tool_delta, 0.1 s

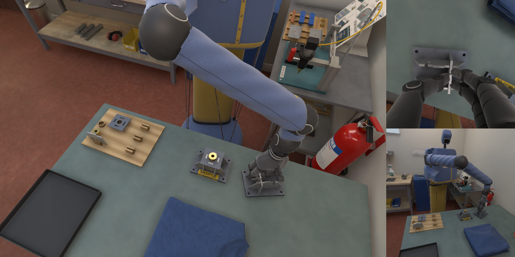R 269 861 381, -8 100 0, -99 -8 -6, 0, tips 0 -12 176, 15 9 177, -15 9 178. Camera 941, 0 81 58, 100 0 0

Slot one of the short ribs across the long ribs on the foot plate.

R500500500500500500501t500499500i500501500m500501500
